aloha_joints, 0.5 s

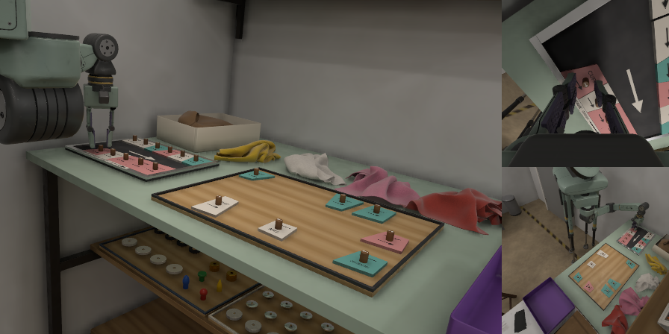R joints -119 77 66 102 99 115 112, 372 479 47, 0 0 -100, 100 0 0, 31. Torso joints 543. Base. Camera 248 -710 319, 43 86 -26, 90 -42 9
[-2.081, 1.344, 1.160, 1.781, 1.723, 2.013, 1.954, 0.26, 0.543, 0.000, 0.000, 0.000]

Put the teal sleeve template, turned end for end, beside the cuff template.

[-2.086, 1.439, 1.171, 1.757, 1.632, 1.986, 1.939, 0.26, 0.541, 0.000, 0.000, 0.000]
